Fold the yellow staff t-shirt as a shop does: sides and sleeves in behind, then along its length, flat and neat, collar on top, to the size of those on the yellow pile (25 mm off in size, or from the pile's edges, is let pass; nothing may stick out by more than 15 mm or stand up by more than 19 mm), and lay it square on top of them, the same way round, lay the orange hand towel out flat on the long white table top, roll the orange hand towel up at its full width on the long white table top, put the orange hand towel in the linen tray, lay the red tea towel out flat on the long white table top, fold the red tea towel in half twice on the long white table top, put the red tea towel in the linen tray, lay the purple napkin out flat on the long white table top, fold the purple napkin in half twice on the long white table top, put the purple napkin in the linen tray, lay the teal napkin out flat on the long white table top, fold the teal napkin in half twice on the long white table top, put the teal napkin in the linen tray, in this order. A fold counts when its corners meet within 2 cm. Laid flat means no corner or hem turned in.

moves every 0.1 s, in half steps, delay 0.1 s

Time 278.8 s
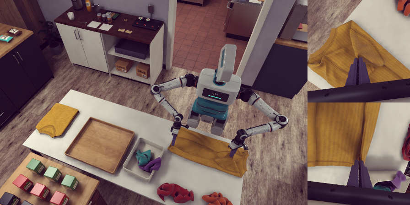C550 R543920475484586452473449418004e505831555 L660909444494598482411486456002e738829473

R508516516484500504500 L510540526494500502500
R506516512484500504500 L510538518494500502500
R504516512484500504500 L508538516494500504500e510510510
R504512508490500504500 L506526512
R502504502496500502500
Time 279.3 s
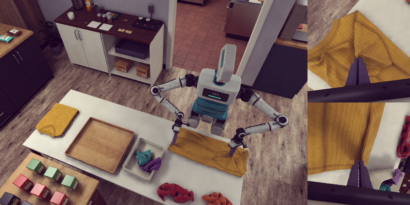C550 R545925479480577439476436427004e505838559 L663920450491597477412482457002e741832476

L500502500500500500500
R500500500
L500500500
hold
hold
R500504502496500502500 L500506504496500500500
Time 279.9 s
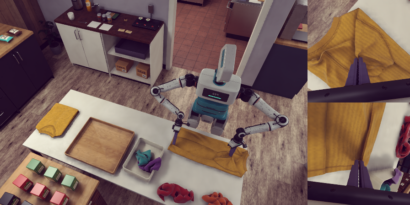C550 R545925479480576439476435427004e505838559 L663921450491597476412481457002e741832476

R500506506494500502500 L498510510492500502500
R502508510494500502500 L496512514492500504500
R502508508492500502500 L496512514494500504500
R502510506492500502500 L498512512494500502500
R502508506492500502500 L498512512494500502500
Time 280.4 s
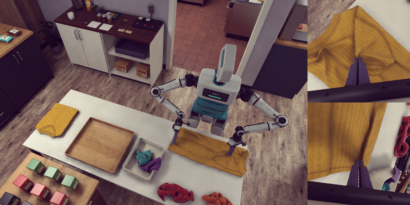C550 R545927480478572434478430432004e505842560 L662924454489595470412477458002e741835477

L498506508496500502500
hold
hold
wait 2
R500498502500500500505 L500500500500500500515
R500496502500500500511 L500498500500500500518
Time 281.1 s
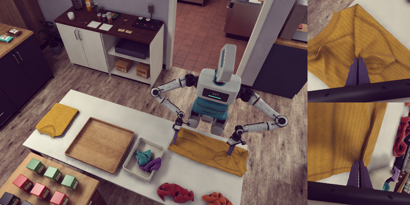C550 R546927481478570432478429433004e505843561 L662925455488594469412475459002e742836477

R502496502 L500496502
R502496504 L500496502500500500520
R504498512 L500496502
R508498522e498498504 L500496504500500500503
R510500526 L502496506
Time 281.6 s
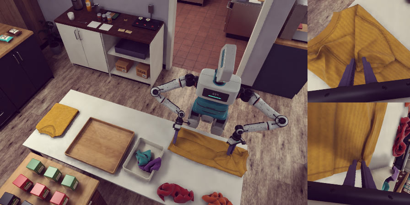C550 R547927484478570433478429433015e505843562 L662924455488594469412475459025e742835477

R508496524502500500506 L502492506
R508480528508506498500 L500478508504504496500
R508462528516514494505 L498462512510506494500
R508452528520516492500 L498454514512508492500
R508454528518514494500 L498456512512508492500e494474490
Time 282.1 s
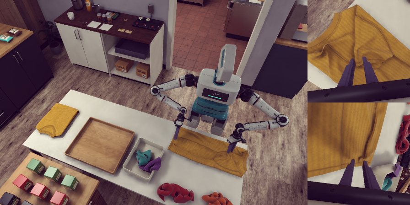C550 R549919492476577442470437429026e504839563 L662916458491596474410481461025e742832477

R506472518510510496500 L496472508
L498492504502502500500
hold
hold
L538498497508500496500
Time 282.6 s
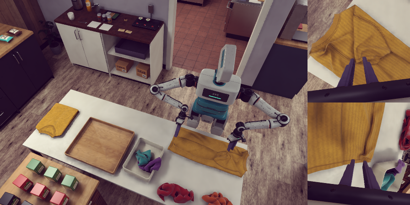C550 R550916494475580446465440427026e504837562 L662913459492597477409483463025e742830476

L576498495518500492500
L592496494520500492500
L592496494520500492500
L590496494520500492500
L586498497518500494500
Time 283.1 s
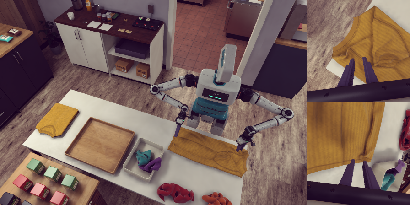C550 R550916494475580446466440427026e504837562 L685912457499600495408497461025e754828490

L568512497512500496500
L548528493
L540534493
L536534495
L520532498
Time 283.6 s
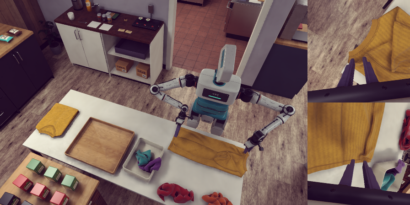C550 R550916494475580446465440427026e504837562 L699919456500600500408500461025e759828497

L502530500
L494528502
L490526502
L484516504
L474506506
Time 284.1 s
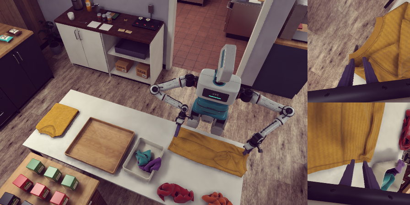C550 R550916494475580446466440427026e504837562 L698926457501600500408501461025e757829494

L468502509
L468502511e484498476
L470502508
R500500500 L470500507
L474502508
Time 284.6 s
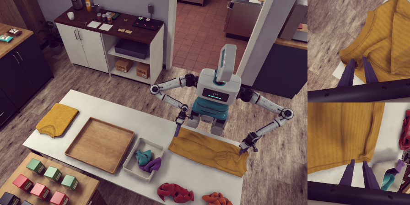C550 R550916494475580446465440427026e504837562 L689926459501600500408501461025e753830488

L476500508
L476500508
L472498506
L468480497500504500500
L462460489500508500500
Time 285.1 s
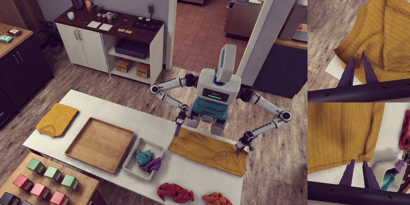C550 R550916494475580446466440427026e504837562 L682924460501600500407501462025e749830484

L462450485500512500500
L464454485500512500500
L478474490
L492492496
hold
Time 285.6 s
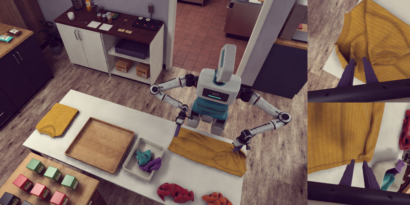C550 R550916494475580446466440427026e504837562 L675915458501600500405501469025e745829479

hold
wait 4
L510484502500498500510
L520466502500496500519
L524458500500496500500
L526464498500496500521
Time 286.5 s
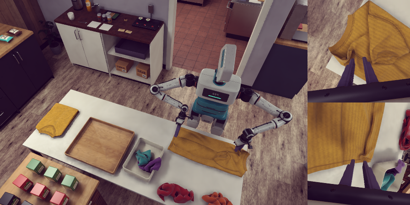C550 R550916494475580446466440427026e504837562 L678909458501600500406500467025e748827483

L534478497
L542492497500500500503
L548500499
L548502499
L546502497
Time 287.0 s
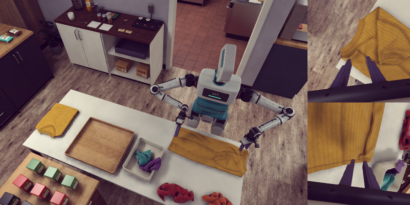C550 R550916494475580446466440427026e504837562 L689907457500600500406500466047e756826492

L544500497
L528500500500500498505
hold
L500500500500500500497
hold
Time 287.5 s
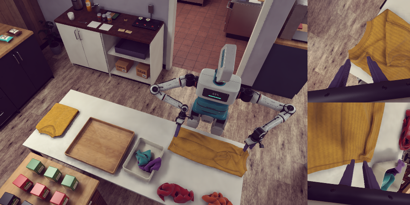C550 R550916494475580446465440427026e504837562 L695907457501600500406500466052e759826497

hold
L500500500500500500507
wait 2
B500500496
B500500485
B500500469
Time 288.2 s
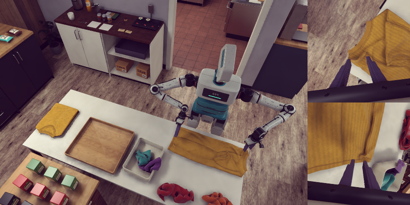C550 R550916495474580446465440428026e504837564 L695907456500600500406500467049e757826495

R498500502 L498500498 B500500454
L496500498 B500500443
B500500436
B500500433
B500500434
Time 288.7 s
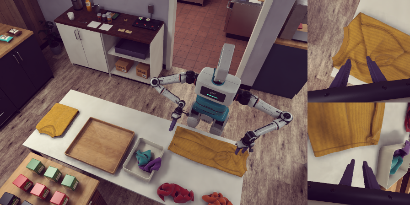C550 R536916514464580453451440436026e506837594 L670907447500600500401500486049e738826470

B500500439
R500500500502500500500 B500500448
B500500461
L502500500500500500500 B500500477
R500500498
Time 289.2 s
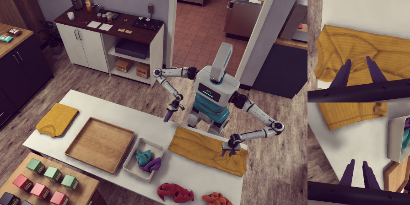C550 R528916536456581461439441447026e512837617 L646907444501600500400501506049e719826455

L502500500
L502500500
hold
R500500500
hold
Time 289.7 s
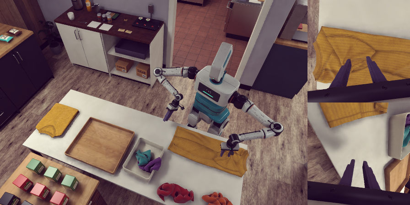C550 R528916536455581461439441447026e512837616 L646907444500600500400501507049e720826455

hold
R506498498500506494504 L488500502498516500503
R510498496498510486500 L476498504498532498500
R512498496498512484500 L472498506498536498500
R512498496498514484503 L472498506496536498496
R514498494498514484500 L472498506496536498500
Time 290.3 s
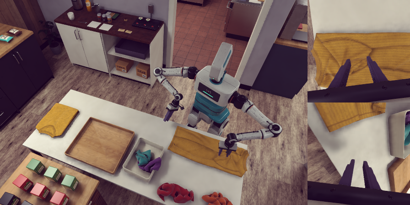C550 R530915535460584463430446453030e512836616 L641906445501600498404502528052e714827451

R514498494498512484500 L472496506496536500492
R514496496500512484500 L472498506498536500500
R512496496500512486500 L472498506498536498500
R512498494498512486505 L472498504496536498500
R512498494498514484503 L472498504496536498500
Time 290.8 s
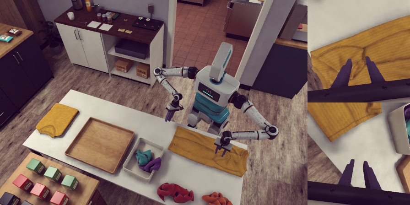C550 R534915534468589467418457463029e512836615 L634906447501600494420504559044e707827447

R514496496498514484500 L472498506498536500500
R514494494498512484500 L472498506498536500497
R512496494498512484500 L470498507496536498500e470494487
R512496494498512484500 L470498507496536498505e470492487
R512498496498512486500 L472498504496536500500
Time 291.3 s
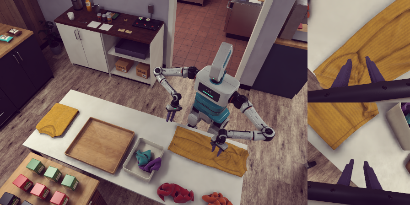C550 R537913532478592468408470475032e512835615 L626905449500600491445508583039e699826444

R512496494498514486500 L474498504496536500500
R514496494498514484500e500492498 L472496506496536498500
R514498494500512484503 L470498507498536498500
R514498494500512484500 L470498507498536498500
R514496494498512484504 L470500507498536500497
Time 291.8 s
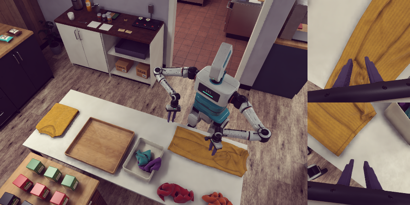C550 R541913530488594469402483487032e512834615 L619905450498599488477511597039e692826442

R512494494498512484500 L470498507496536500507
R512496494498512486500 L470498507496536498500
R512500496500512490500 L462502509496534496500
R510502496502510492500 L454504515496534494500
R510502494502508494500 L450504517496536492500
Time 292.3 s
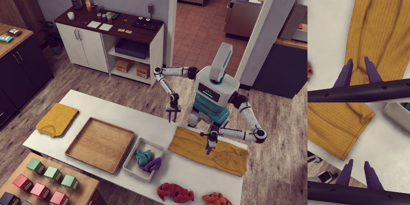C550 R544912529496595469400495498036e512835615 L610905453496599486511514598036e681826440

R510504494502508496500 L450504515494536492500
R510504496504510496500 L452504515494536492500e434492499
R510502494504510496500 L452504515496534492500
R510502494502508496500 L450502515496534494500
R510504496502510496500 L450502515496536492500
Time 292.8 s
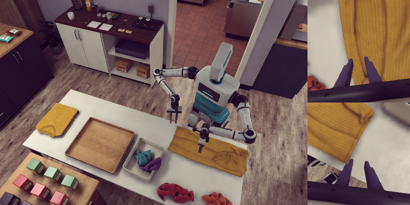C550 R547913527498596472400500507036e511836610 L596906457499599483545516588036e663825440

R510502494502510496500 L450502515494536492500
R510502494502508494500 L448502515494536494500
R510504494502508494500 L450502515496536494500
R512504494502510496500 L450504517496536492500
R512502496502510496500 L450504515496536492500
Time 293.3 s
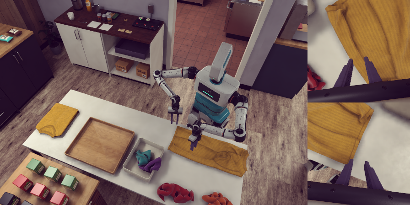C550 R550914525500596474401504516036e511837606 L583906461499598479573515567036e647825444

R508502496502510496500 L450504515494536492500
R510502494504508494500 L452504515494534494500
R510502494504508494500 L452504515496534494500e452494523
R510502494502510496500 L450504513496536492500
R510502496502510496500 L448502515496536492500
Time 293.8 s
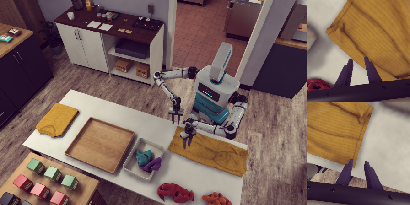C550 R553914524502597476404508525036e511838602 L569908465499597475592511538036e633825451

R510504496502508496500 L450502517496536494500
R510504494502508496500 L450504515494536494500
R510506494502508496500 L454512517496534492500
R510508496 L456518517496532490500
R510510498502502498500 L458522515496532490500
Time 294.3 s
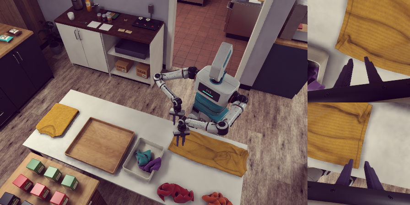C550 R555915523504597478406511533036e512840599 L556910469498596471600503505036e621827460

R510510498502502498500 L460522517496534490500
R510510496500504500500 L460522517498534490500
R510510496500504500500 L458522515498532490500
R510510498 L460522515496532490500
R508510498502502498500 L464522517496530490500
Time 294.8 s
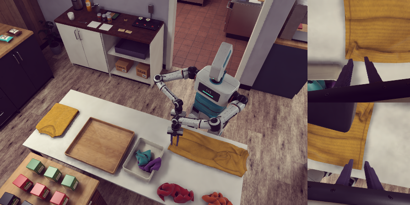C550 R558918522504598479407511535036e512842597 L544916473499595469596492474036e611832472

L476512510498518494500
hold
hold
hold
hold
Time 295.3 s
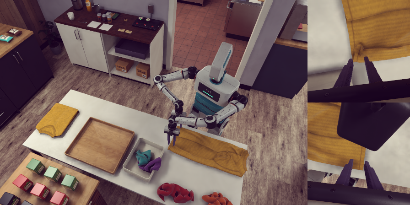C550 R559919521504598480407512536036e513843596 L541918475500595468592488463036e608834476

hold
R500516502 L496516498500500500505
R498534502500500500505 L494532496
R496540504 L494538496
R496538504 L496536496
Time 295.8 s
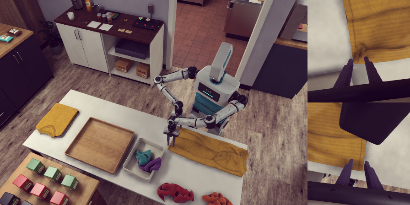C550 R559925522505598480407512536041e513845596 L539923474500595468592488463041e608837478

R498532502500502500496 L498532498e496512510
R500524500e502508496 L500524500e498508506
R500514500e500500498 L500512500e500504502
R500504498498500500507
hold
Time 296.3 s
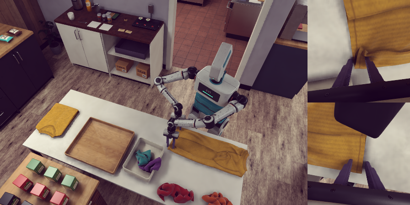C550 R559930522504598479408512537037e514847596 L539929474499595468592488463041e607840480

hold
R500500500500500500494 L500502500500500500493
hold
hold
R500500500500500500504
hold
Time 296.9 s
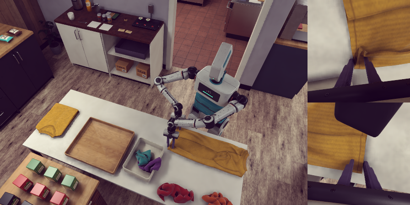C550 R559930522505598479408512537031e514847597 L539929474499595468592488463033e607840480

hold
R498500500500500502493 L498500500500500500492
hold
R500500500
hold
R500500500500500500494 L500500500500502500493
hold
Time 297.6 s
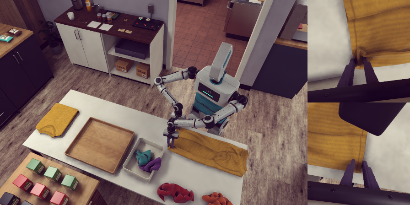C550 R558930522504598479408511537018e514847596 L539929474499595468592488463019e607840480

hold
hold
R500502500500500500494 L500502500500498500493
R500500500
L500500500
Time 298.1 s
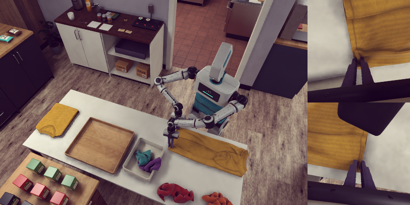C550 R558930522504598479408511537013e514847596 L539929474500595467592488463012e607840480

R500500500500500500495 L500500500500500500495
hold
hold
L498500500500500500495
R498500500
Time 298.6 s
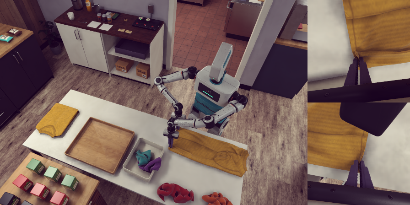C550 R559930522504598479408511537007e514847596 L539928474500595467592488463004e607840480

hold
hold
hold
hold
hold
hold
hold
hold
hold
hold
hold
hold
hold
hold
L500500500
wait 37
R500488500502500502500 L500488500500500502500
R502476500 L502476498502500504500
R502470498502500504495 L504470498502500504500
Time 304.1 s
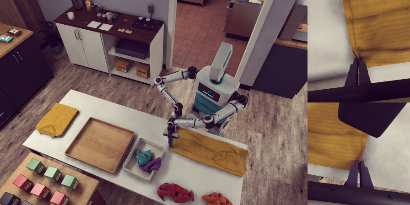C550 R558928522503598480408510537006e513846596 L539926474498595467592489463004e608838477

R502468500502500504500 L504470500502500504500
R502464500502498506500 L502464498502500506500
R502462500502500506500 L502460500502500506500
R504458498504500506500 L502458500502500506500
R502460498504500506500 L502462500502500504500
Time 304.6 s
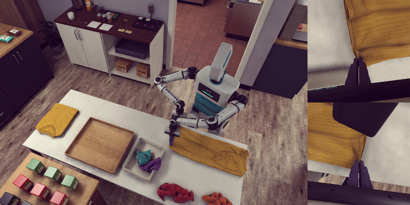C550 R559918522498598481407505537004e513842592 L540917474493595469593495463004e612831470

R500476500 L500476498502500502500
hold
L500500500
hold
hold
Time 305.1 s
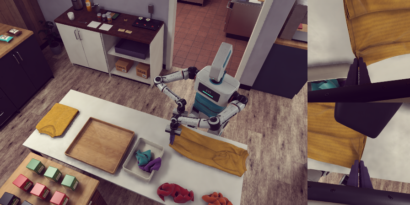C550 R559914522496598483407503537004e513840590 L540912473492595470593496463004e613829469

hold
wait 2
R494480500500500504500 L492482502502500504500
R488462502502500506500e496472496 L486462504502500506500
R486456504502500506500e496466496 L484454504502500506500
R484456506504500506500 L484456504502500506500
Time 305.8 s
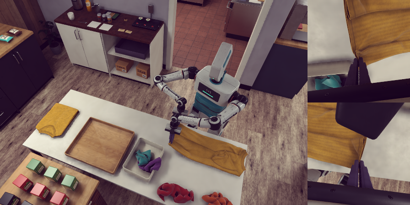C550 R557907522493598483407499537004e512836590 L538906474489595471593500463004e613826469

R484456506504500506500 L484458504504500506500
R484456504504500506500 L484456504504500508500
R484456504502500506500 L484456504502500508500
R484456504502500506500 L484456504502500506500e500472502
R486460504504500508500 L484458506502500506500
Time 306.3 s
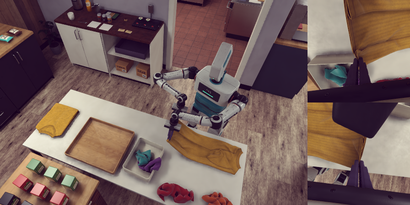C550 R552895524487598486407493537004e511829590 L534894475483595474593507463004e614820468

R486462504504500508500 L486460504502500508500
R486462504504500508500 L488462502502500508500
R486462504502500506500 L486462504502500508500
R488462504502500506500 L486460504502500508500
R488462506504500508500 L486462504502500506500
